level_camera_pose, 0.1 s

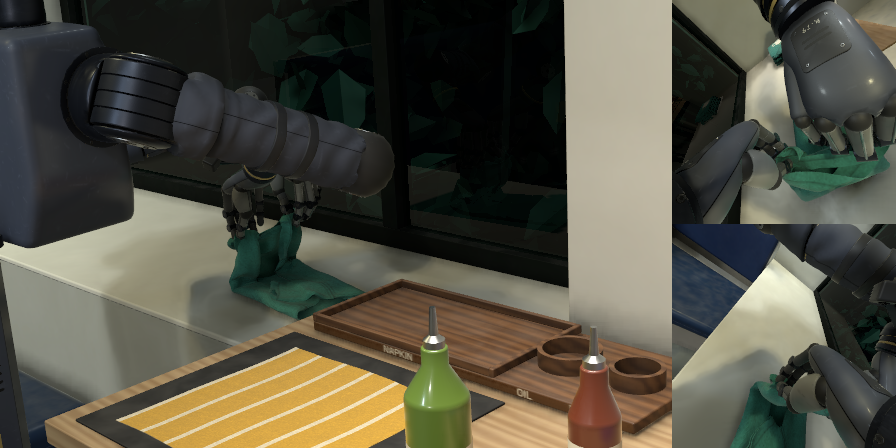R -206 536 1870, -5 100 7, -52 -8 85, 0, tips 16 48 120, 21 59 125, 3 55 124, -13 52 122, -28 54 109. L -118 536 1952, -2 100 2, -77 -3 63, 0, tips 17 -46 121, 21 -59 126, 3 -53 124, -13 -51 122, -28 -53 109. Base. Camera 652, -2 27 96, 100 7 0
R448634718495600507448492585000t500500500i500500500m500500500r500500500l500500500 L470634738498600502423497563000t500500500i500500500m500500500r500500500l500500500 B500500500

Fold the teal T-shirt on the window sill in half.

R451635714495599509448490585000t503520489i499481492m501493497 L474635734498600501422497563000t502476486i499521491m501507497
